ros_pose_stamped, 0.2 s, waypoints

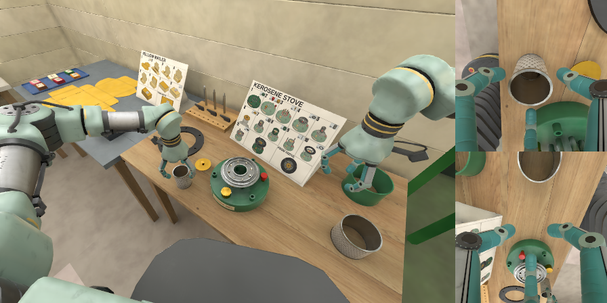R 440 -218 260, 0 0 -100, -69 72 0, 52, tips 0 -34 147, 29 17 146, -30 17 146. L 495 278 85, -1 0 -100, 98 21 -1, 80, tips 0 48 147, 42 -24 147, -41 -24 147. Base. Camera 105 16 638, 68 14 -72, 20 -98 0
right_pose: {position: {x: 0.4403, y: -0.2178, z: 0.2599}, orientation: {x: 0.373, y: -0.928, z: -0.001, w: 0.000}}
right_gripper: {position: 0.0516}
right_thumb: {thumb_x: 0.0000, thumb_y: -0.0335, thumb_z: 0.1465}
right_index: {index_x: 0.0294, index_y: 0.0169, index_z: 0.1463}
right_middle: {middle_x: -0.0296, middle_y: 0.0168, middle_z: 0.1462}
left_pose: {position: {x: 0.4954, y: 0.2778, z: 0.0847}, orientation: {x: -0.627, y: -0.779, z: 0.004, w: 0.001}}
left_gripper: {position: 0.0798}
left_thumb: {thumb_x: 0.0000, thumb_y: 0.0478, thumb_z: 0.1471}
left_index: {index_x: 0.0416, index_y: -0.0239, index_z: 0.1469}
left_middle: {middle_x: -0.0415, middle_y: -0.0242, middle_z: 0.1468}
base: {forward: 0.0000, left: 0.0000, turn_left: 0.000}

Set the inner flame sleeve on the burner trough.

right_pose: {position: {x: 0.4405, y: -0.2179, z: 0.2598}, orientation: {x: 0.373, y: -0.928, z: -0.001, w: 0.000}}
right_gripper: {position: 0.0515}
right_thumb: {thumb_x: 0.0000, thumb_y: -0.0340, thumb_z: 0.1469}
right_index: {index_x: 0.0295, index_y: 0.0168, index_z: 0.1463}
right_middle: {middle_x: -0.0295, middle_y: 0.0167, middle_z: 0.1462}
left_pose: {position: {x: 0.4949, y: 0.2777, z: 0.0694}, orientation: {x: -0.627, y: -0.779, z: 0.004, w: 0.001}}
left_gripper: {position: 0.0805}
left_thumb: {thumb_x: 0.0000, thumb_y: 0.0480, thumb_z: 0.1471}
left_index: {index_x: 0.0418, index_y: -0.0242, index_z: 0.1469}
left_middle: {middle_x: -0.0411, middle_y: -0.0242, middle_z: 0.1468}
base: {forward: 0.0001, left: -0.0001, turn_left: 0.000}
